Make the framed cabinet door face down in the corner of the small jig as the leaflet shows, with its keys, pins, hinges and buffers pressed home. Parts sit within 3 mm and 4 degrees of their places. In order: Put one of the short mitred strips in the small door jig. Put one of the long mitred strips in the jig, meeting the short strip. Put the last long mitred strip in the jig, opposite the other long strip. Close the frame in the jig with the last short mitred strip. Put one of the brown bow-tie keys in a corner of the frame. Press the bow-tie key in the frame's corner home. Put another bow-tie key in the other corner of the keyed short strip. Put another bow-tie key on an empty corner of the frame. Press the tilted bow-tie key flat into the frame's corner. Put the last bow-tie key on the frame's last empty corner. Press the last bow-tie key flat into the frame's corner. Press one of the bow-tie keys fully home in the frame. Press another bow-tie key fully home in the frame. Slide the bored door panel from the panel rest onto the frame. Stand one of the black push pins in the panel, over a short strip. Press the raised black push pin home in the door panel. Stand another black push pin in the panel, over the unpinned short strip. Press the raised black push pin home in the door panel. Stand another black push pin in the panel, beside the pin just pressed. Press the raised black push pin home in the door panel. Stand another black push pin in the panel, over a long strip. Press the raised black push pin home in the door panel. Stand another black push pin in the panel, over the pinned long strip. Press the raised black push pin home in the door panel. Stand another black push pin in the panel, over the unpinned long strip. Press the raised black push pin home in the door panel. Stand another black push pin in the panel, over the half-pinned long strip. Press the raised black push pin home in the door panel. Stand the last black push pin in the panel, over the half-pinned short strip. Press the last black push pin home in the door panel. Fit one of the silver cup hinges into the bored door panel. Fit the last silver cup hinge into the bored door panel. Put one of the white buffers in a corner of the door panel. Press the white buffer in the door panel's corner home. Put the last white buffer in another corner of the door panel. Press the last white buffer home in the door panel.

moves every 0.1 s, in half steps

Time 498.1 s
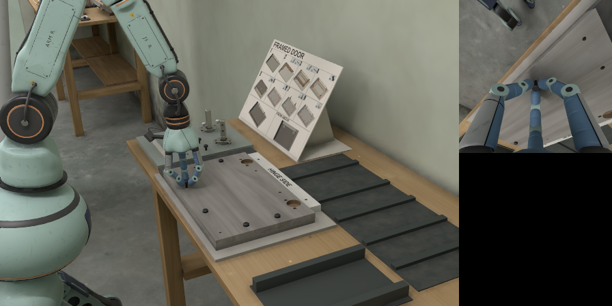C523 R461659578503600497578499562012t500487646i512507647m487508646e417521575

Rt500494500i505503500m496502500
Rt500494500m496502500
Rm498501500
hold
hold
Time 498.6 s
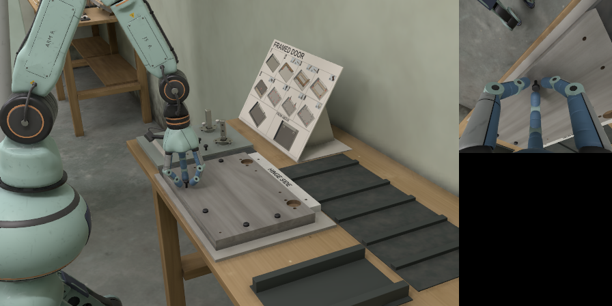C523 R461659578503600497578499562022t500481646i516510647m483510646e417521575

R500498500
R500494500
R500492500502500501500
R500492498
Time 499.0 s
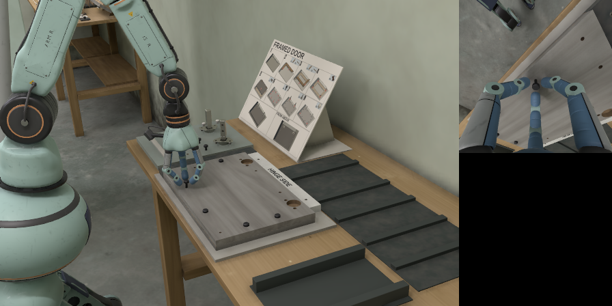C523 R461658578502600498578499562022t500481646i516510647m483510646e416520575

R501490498502500501500
R502490500501500504500
R500490502
R500492502500500502500
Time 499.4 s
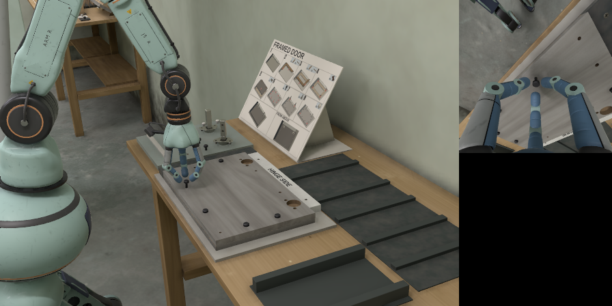C523 R461655578501600499578500562022t500481646i516510647m483510646e415519574

R500494500
R500496500
R500498500
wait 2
Rt500504500i496497500m504498500
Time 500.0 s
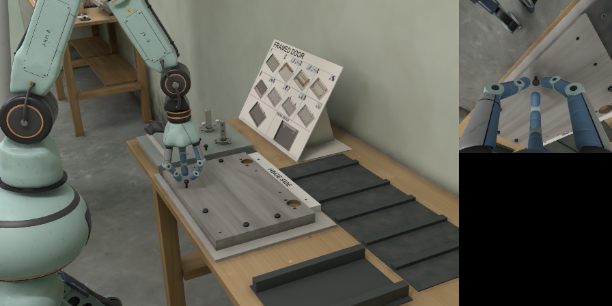C523 R462655578500600499578500562022t500481646i516510647m483510646e414519574

hold
Rt500504500i496497500m504498500
Rt500504500i495497500m504498500
Rt500504500i495497500m504498500
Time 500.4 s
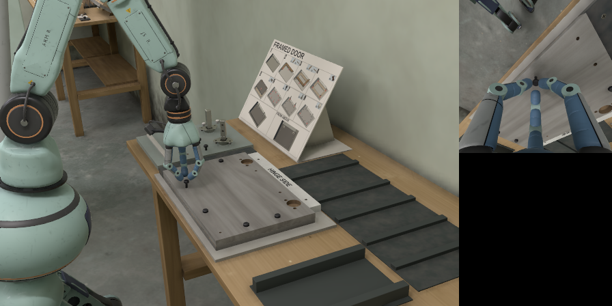C523 R462655578500600499578500562014t500485646i512507647m487508646e414519574

Rt500504500i495497500m504497500
Rt500504500i495497499m504497500
Rt500504500i495497499m504497500
Rt500504500i496498500m505498500
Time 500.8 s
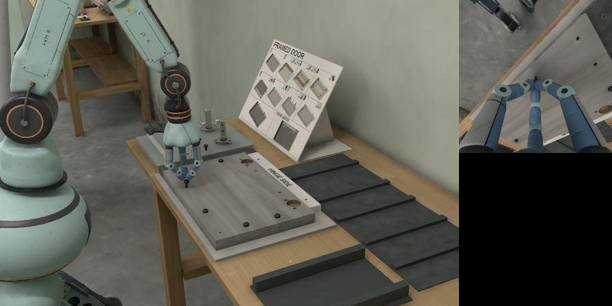C523 R462655578500600499578500562002t500491646i506504647m492504647e414519574

Rt500505500m505498500
Rt500502499i497498498m503499498
Rt500506497i491495495m508495495
Rt500509495i487492492m512493492
Rm512493493
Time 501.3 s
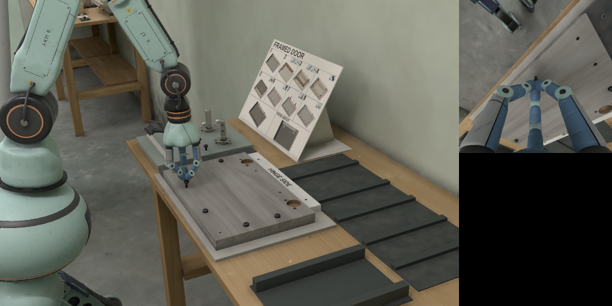C523 R462655578500600499578500562000t500493647i505503647m493503647e414519574

Rt500509496
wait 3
R500502500
hold
R500504500
R500508500
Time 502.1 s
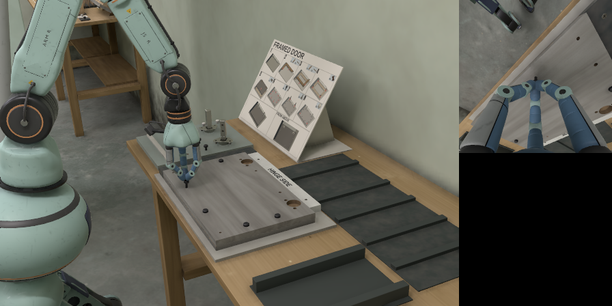C523 R462655578500600499578500562000t500493647i505503647m494503647e415519574

R500510500
R500510500
R500512500
R500512500
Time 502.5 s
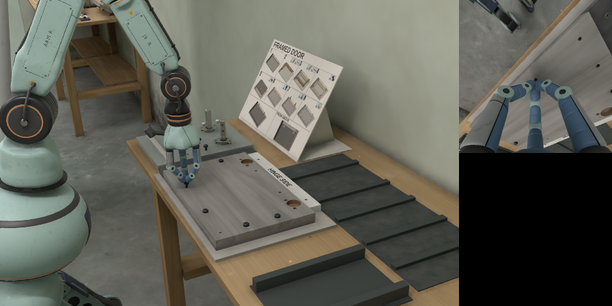C523 R462657578500600499578500562000t500493647i505503647m494503647e416520575

R500512500
R502512500
R500500500m512494493
R500498500
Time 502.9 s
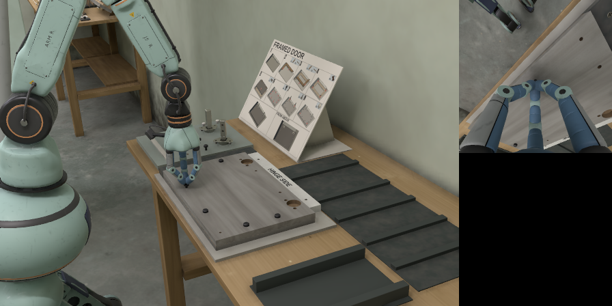C523 R461658578500600499578500562000t500493647i505503647m494503647e417520575

hold
hold
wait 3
R500506500
R500512500
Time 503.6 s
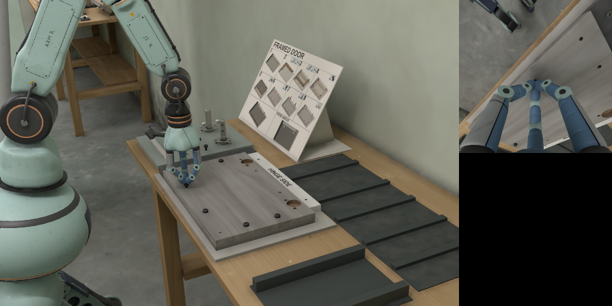C523 R462658578500600499578500562000t500493647i505503647m494503647e417520575

R500514500
R500516498
hold
R500512500
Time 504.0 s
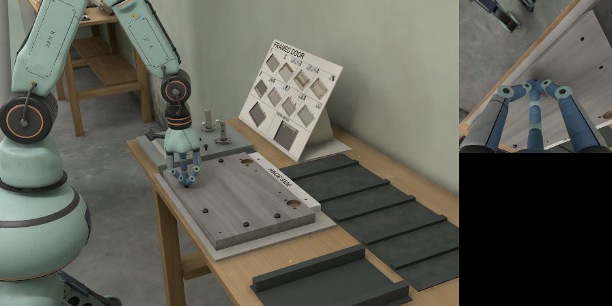C523 R462659578501600499578500562000t500493647i505503647m494503647e418521575

R500514500
hold
R500514498t500509495
hold
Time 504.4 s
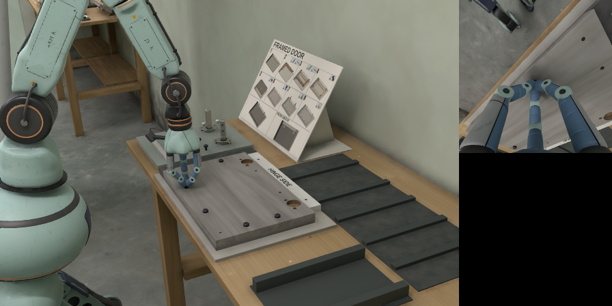C523 R462660578501600499578500562000t500492647i505502647m494503647e419521575

R500514498
R500516498
hold
R500516498
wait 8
R502492500t500508496i490495495m510495495
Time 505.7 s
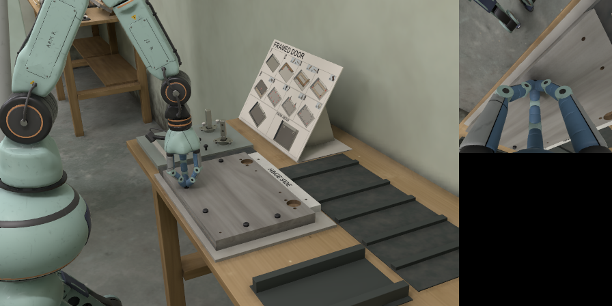C523 R462660578501600499578500562000t500492647i505503647m494503647e419521575

R500484500t500500498i498500498m502500498
R497480505500502500500t500491499i508505499m493505499
R493480514500504500500t500488500i512507500m489507500
R490484533500504500500i511507500
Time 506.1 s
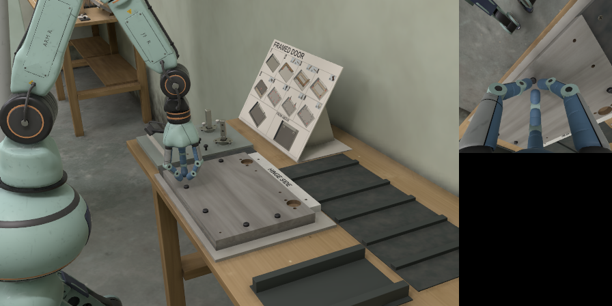C523 R461655581501600499579500561016t500483646i513507646m487507646e415519575

R485488553500506500500
R482492568500506500500t500498500i503502500m497502500
R482494577500506502500
R482498577502506501500
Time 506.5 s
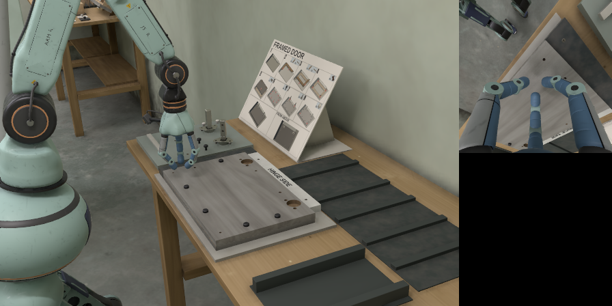C523 R457654596500600499582500557025t500480647i518510646m482510647e412519579

R482498577502506500500
R485498572502508500500
R488500565502510501500
R488500565502510501500
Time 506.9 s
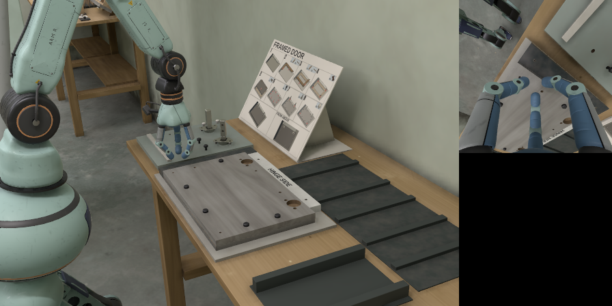C523 R454653609501600499585500553025t500480647i518510646m482510647e411519584

R486500566500510500500
R486500566500510500500
R488500565502510501500
R489500565502510501500
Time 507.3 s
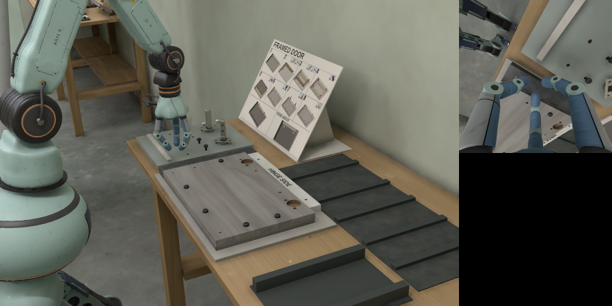C523 R451653625500600499589500545025t500480647i518510646m482510647e412521590

R489500565502510500500
R489500565502510500500
R489500565500510500500
R491500564500510500500
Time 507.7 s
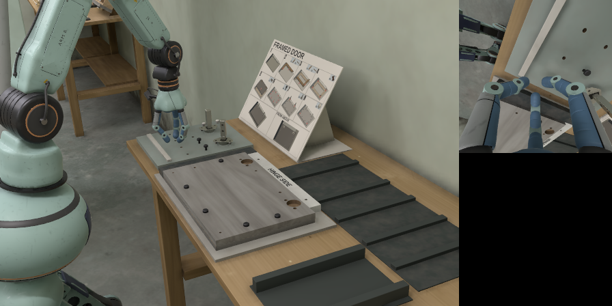C523 R449653640501600499593500538025t500480647i518510646m482510647e412524596

R491500564502510501500
R493498564502510501500
R493500562500510500500
R493500564500512500500
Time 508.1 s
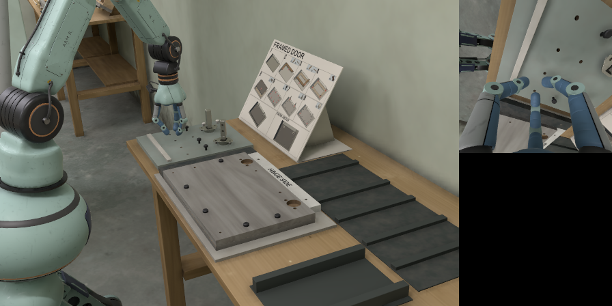C523 R447653652500600499595500531025t500480647i518510646m482510647e413527603

R494498565502510500500
R494498565502510500500
R495500563502510500500
R496502567500510500500
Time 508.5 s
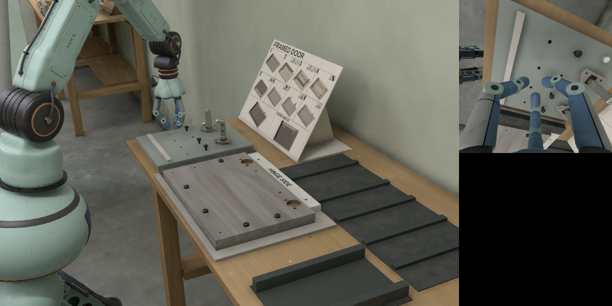C523 R446653668500600499597500523025t500480647i518510646m482510647e414531611

R500500572500510500500
R503502569502508500500
R506506565502508500500
R520510557
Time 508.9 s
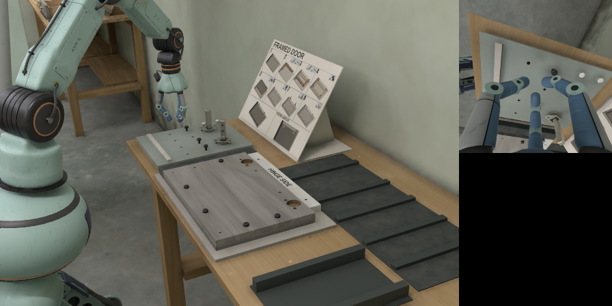C523 R447654682500600499599500516025t500480647i518510646m482510647e415539620

R534514545500504500500
R535520530
R525524516
R514526507502500500500
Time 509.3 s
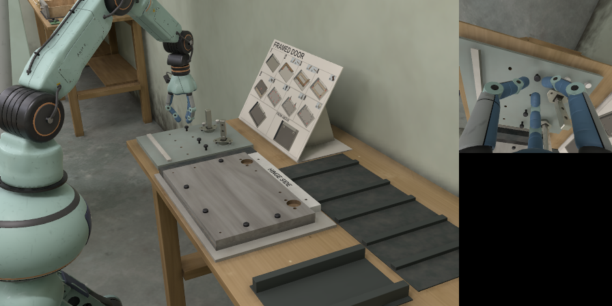C523 R453657688500600499599500515025t500480647i518510646m482510647e418547625

R507526502
R502516500
hold
hold
